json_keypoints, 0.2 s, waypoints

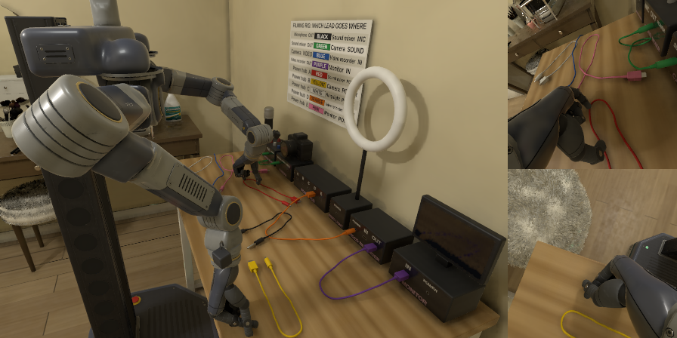R 252 -495 26, 61 -35 -71, -77 -3 -64, 0, tips 30 55 118, 19 39 120, 6 45 63, -10 43 56, -22 42 51. L 431 110 23, 18 -5 -98, 43 -89 12, 42, tips 15 -8 118, 15 -86 119, 6 -44 74, -10 -40 66, -21 -39 59. Base. Camera 131 -900 567, 27 87 -43, 96 -29 0
{"right": {"points": [178.8, -452.7, 111.4, 259.6, -494.9, 32.8, 244.3, -495.6, 19.9], "thumb": [29.9, 55.2, 118.2], "index": [18.9, 38.8, 120.4], "middle": [6.4, 44.9, 62.9], "ring": [-10.1, 42.9, 56.1], "little": [-21.8, 41.6, 50.7]}, "left": {"points": [410.2, 116.1, 141.1, 444.9, 82.7, 26.9, 418.0, 138.2, 19.4], "thumb": [14.6, -7.7, 118.1], "index": [14.6, -86.0, 119.0], "middle": [6.5, -43.8, 74.3], "ring": [-10.1, -40.2, 66.0], "little": [-21.1, -39.4, 59.4]}, "base": [0.0, 0.0, 0.000]}

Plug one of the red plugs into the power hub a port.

{"right": {"points": [179.5, -453.1, 112.1, 259.2, -495.2, 32.3, 243.8, -495.7, 19.7], "thumb": [21.3, 77.0, 104.7], "index": [24.5, 14.4, 102.4], "middle": [6.3, 44.7, 63.1], "ring": [-10.7, 43.0, 55.4], "little": [-21.1, 41.8, 51.3]}, "left": {"points": [413.2, 110.5, 154.8, 448.0, 77.1, 40.6, 421.2, 132.5, 33.1], "thumb": [14.6, -7.6, 118.1], "index": [15.0, -86.6, 118.9], "middle": [6.5, -43.8, 74.5], "ring": [-10.2, -40.3, 65.9], "little": [-21.3, -39.3, 58.0]}, "base": [0.3, -0.2, 0.000]}
